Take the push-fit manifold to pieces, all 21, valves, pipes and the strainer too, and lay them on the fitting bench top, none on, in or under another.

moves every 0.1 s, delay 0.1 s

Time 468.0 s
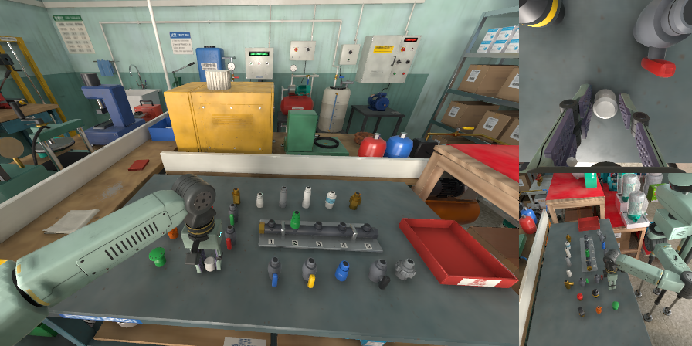C532 R464621328500600499600500494041e410566256

hold
hold
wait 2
R500494500
R501488500
R501482499
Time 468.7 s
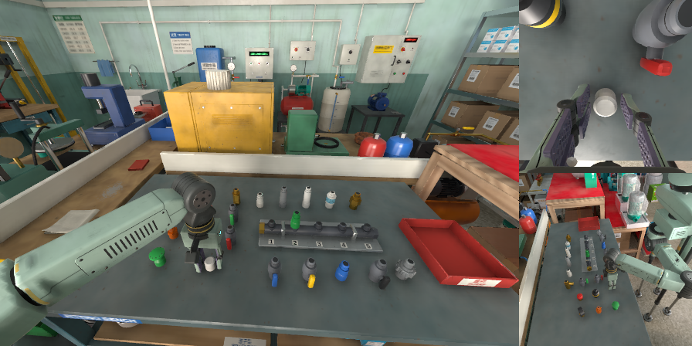C532 R464619328500600499600500494041e410565256

R500477499
R500470500
R501464501500500500500
R505459503
R511458506
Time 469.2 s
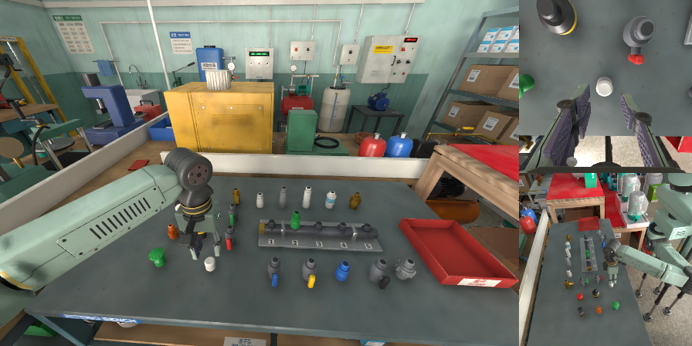C532 R465603328500600500600500494041e412558256

R525469512
R538483519e515477536
R544495522
R544502521
R542503520
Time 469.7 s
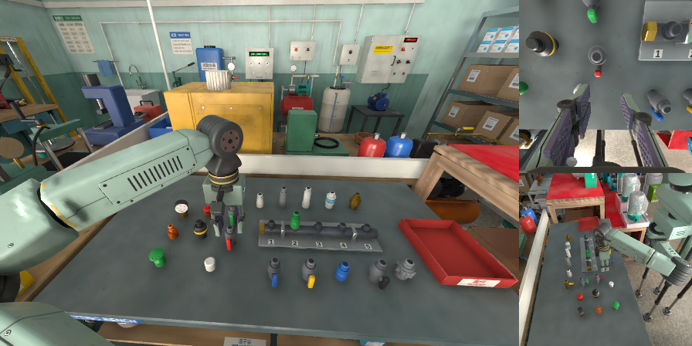C532 R482592336499600499600501494041e419547271

R539500519
R539499517
R539500515e520505537
R535500515
R534499515
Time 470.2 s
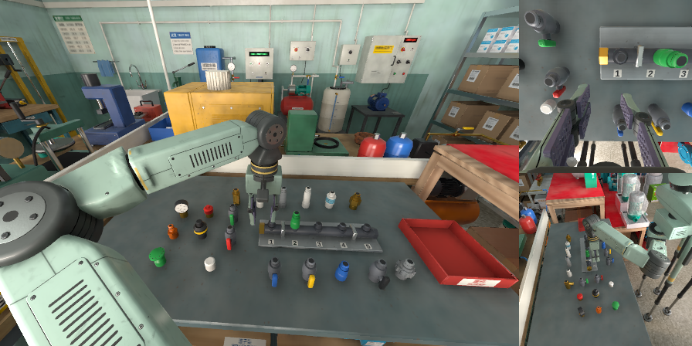C532 R503592346499600499600500494041e430544292

R531498515
R528499514
R526500513
R525501512
R522503510
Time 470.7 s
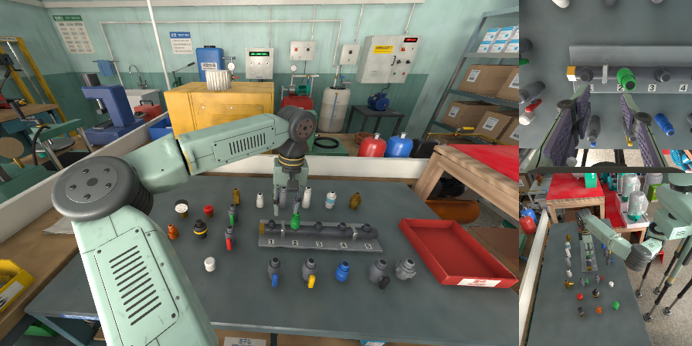C532 R520592353499600499600501494041e443543306

R519506508
R513512504
R506517501
R502517500
R501514501
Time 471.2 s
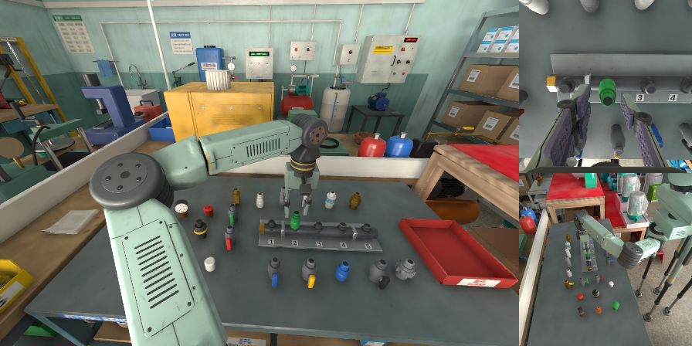C532 R527598356499600499600500494041e449545312

R501513500
R501512500
R500509500
R500506500
R500503501
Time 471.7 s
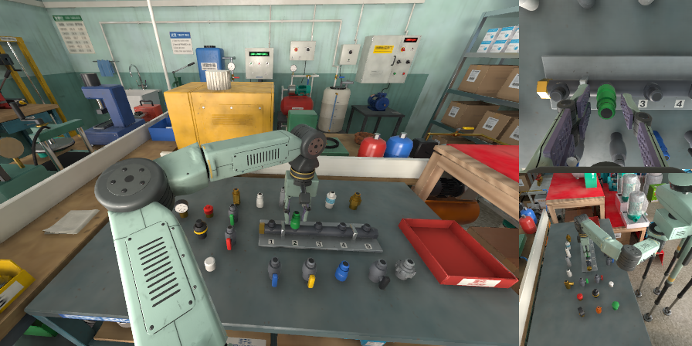C532 R527604356500600500600500494041e448548313

hold
R500500500
hold
R500500500500500500473
R500500499
hold
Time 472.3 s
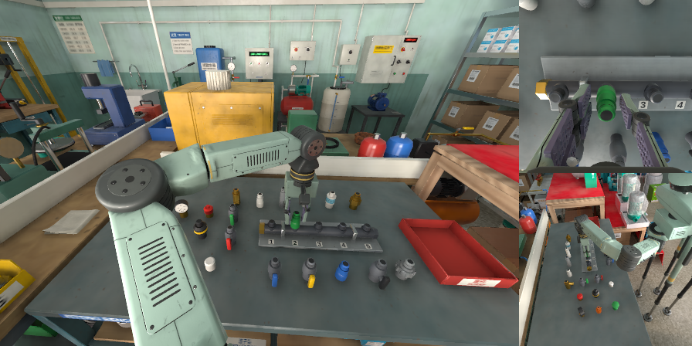C532 R527605356500600500600500494034e448548313

R500500499
hold
hold
hold
hold
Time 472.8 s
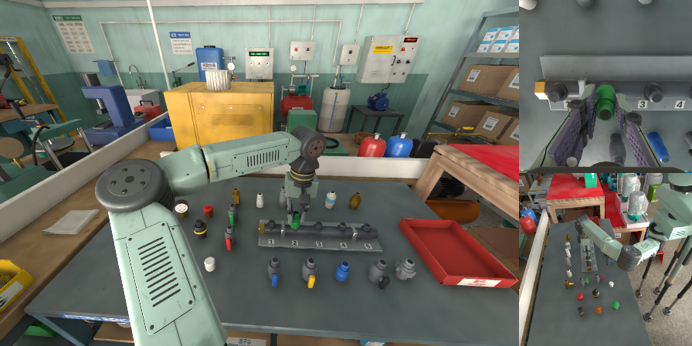C532 R527605356500600500600500494023e448548313

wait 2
R499499499
R499498499
R499497498
hold
R499496499
R498495499
R499494499
R499493499
R499496499
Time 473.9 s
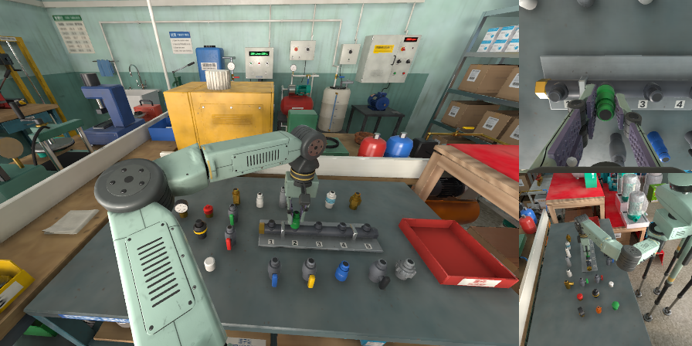C532 R527604356500600500600500494023e448548313

R499497499
R499495499
R499494499
R499495500
R500495500
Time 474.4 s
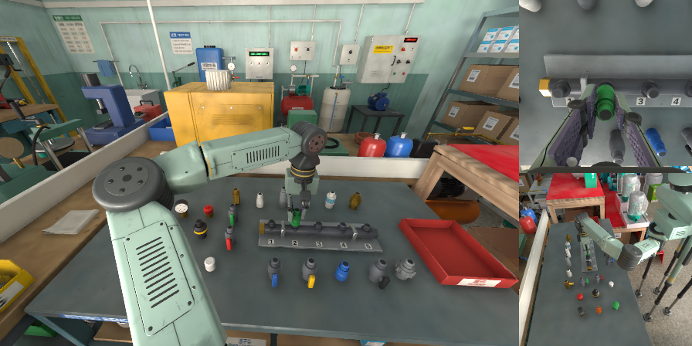C532 R527601356500600500600500494023e448547312

R501495500
R501496500
R500498500
hold
hold
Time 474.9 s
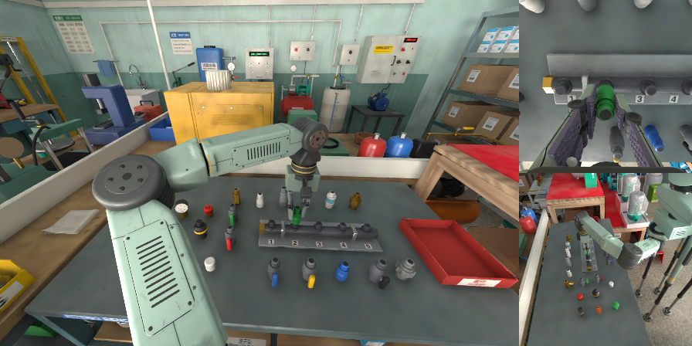C532 R527599356500600500600500494023e449546312

R500500500
R500499500
R500494500
R500489500
R496486497
R490486493
R481491485
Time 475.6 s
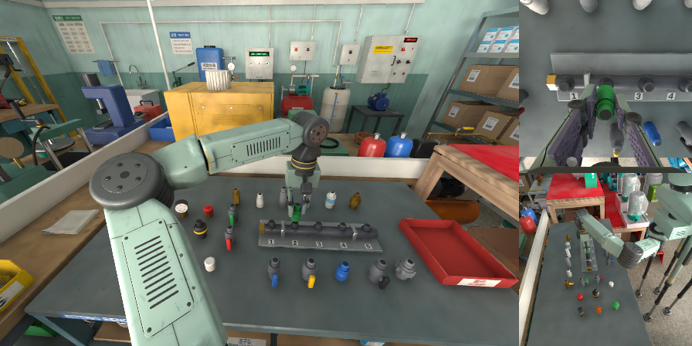C532 R526595355500600500600500494023e448544311

R473497478
R467501474
R463501473e468502466
R462499472
R462497471
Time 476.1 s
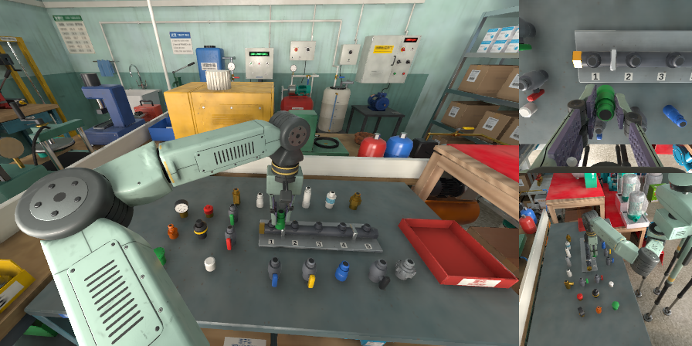C532 R512593344500600500600500494023e435544298

R463497471
R463499470
R468507473
R473516478
R482525487
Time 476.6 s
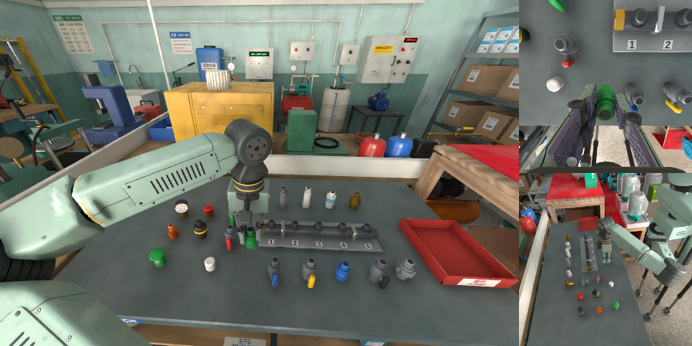C532 R492593328500600501600500494023e420550277

R491529494e492514489
R497529498
R500525500
R500520500
R500516499
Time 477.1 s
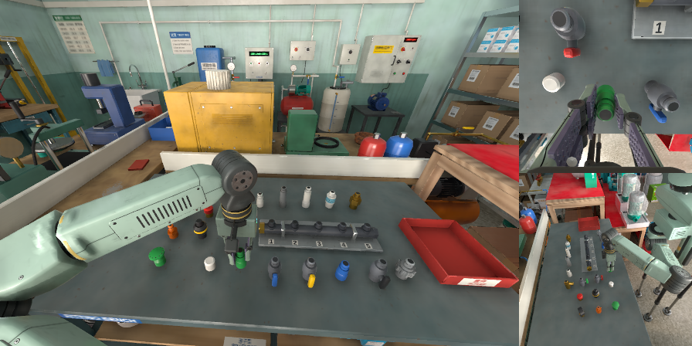C532 R487607325500600499600500494023e415558271

R500512499
R500508501
R500504501
hold
hold
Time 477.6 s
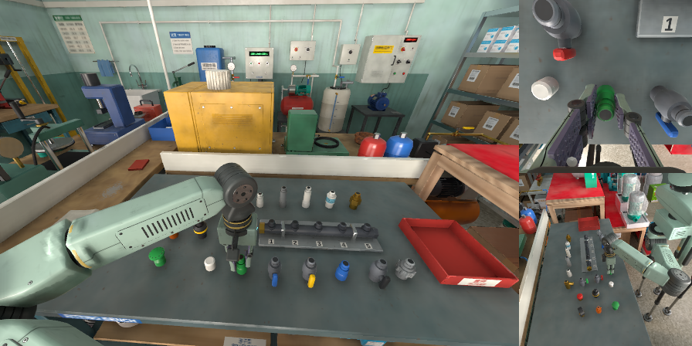C532 R487613325500600499600500494023e414561271

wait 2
R500501500
R500502501
R500502501
R500502501
hold
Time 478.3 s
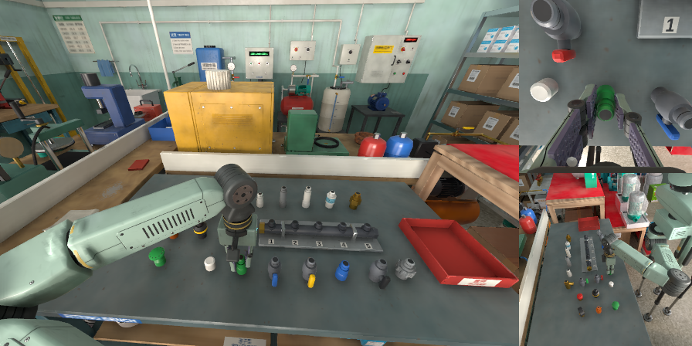C532 R487614325500600500600500494023e414561272

R499502500
R499502500
R500503500
R500503500
R500502500
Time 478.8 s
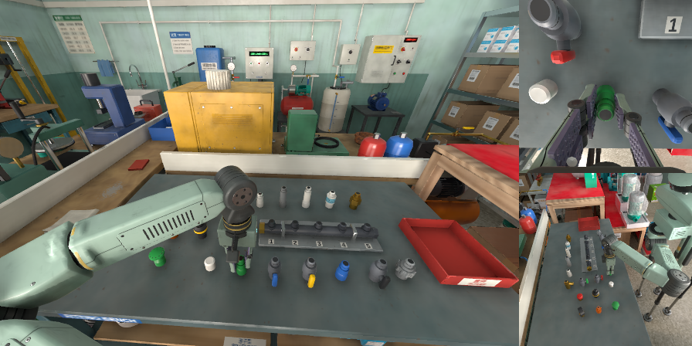C532 R486615325500600500600500494023e414562272

R500502499
R500503499
R500500500
hold
hold
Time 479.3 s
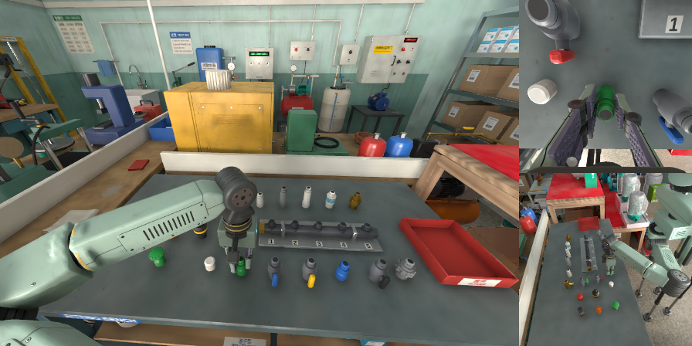C532 R486615325500600500600500494023e414562271

hold
hold
hold
R500500500500500500516
hold
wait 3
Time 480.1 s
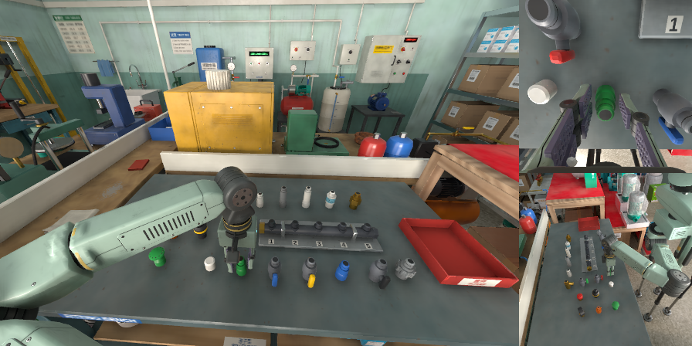C532 R486615325500600500600500494040e414562272

hold
hold
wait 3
R500495500
R501488500
R500482500
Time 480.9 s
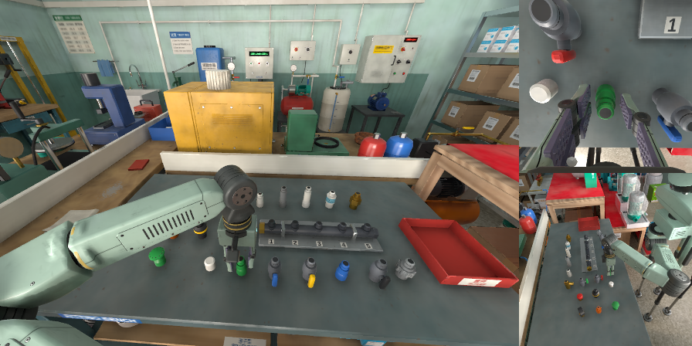C532 R486614325500600500600500494039e414562271

R499476501
R498469501
R499463501500500500540
R501458501500500500540
R502453500500500500540e509476501
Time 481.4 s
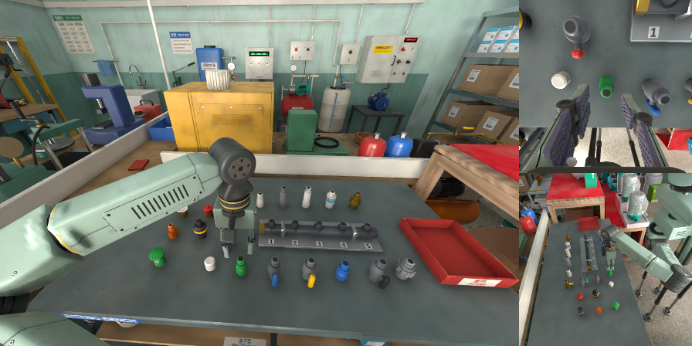C532 R486597325500600500600500494046e416555271

R502455499500500500540
R500461500500500500540
R499466501499500500540
R500470501499500500540e508484501
R501475500500500500533
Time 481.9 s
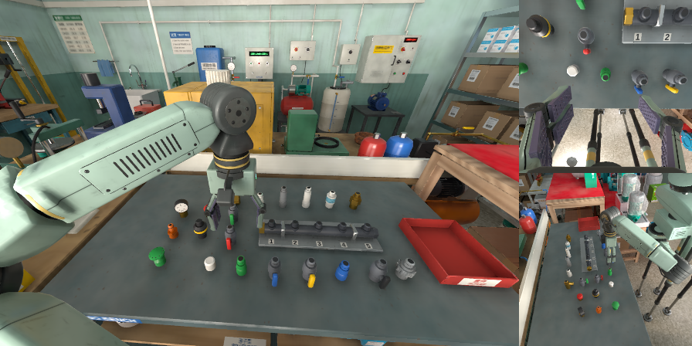C532 R486575325500600500600500494091e420545272

R501480499
R500486500
R499490500
hold
hold
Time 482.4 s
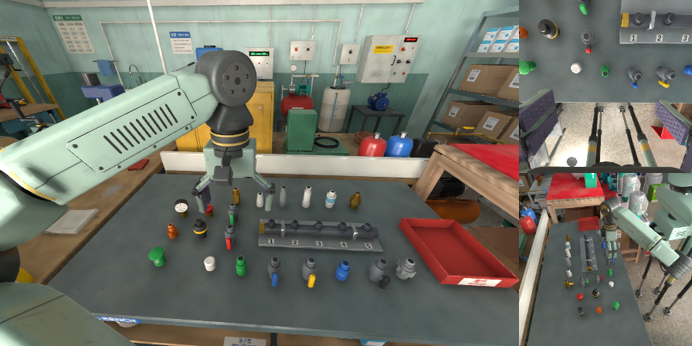C532 R486566325500600500600500494120e422540272

R500500500
hold
hold
hold
hold
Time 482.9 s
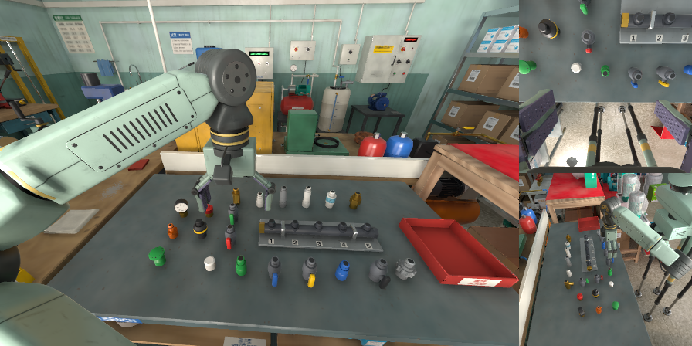C532 R486566325500600500600500494120e422540272

hold
hold
hold
hold
hold
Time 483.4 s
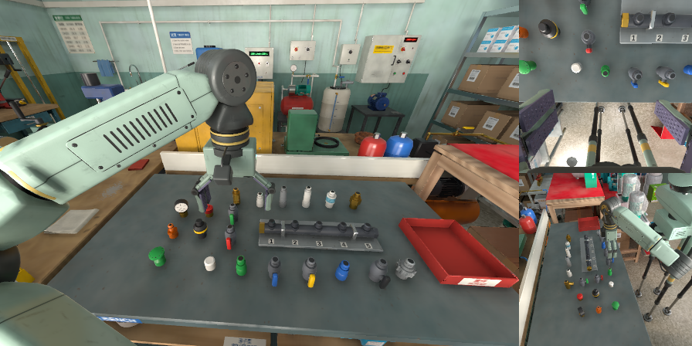C532 R486566325500600500600500494120e422540272

done
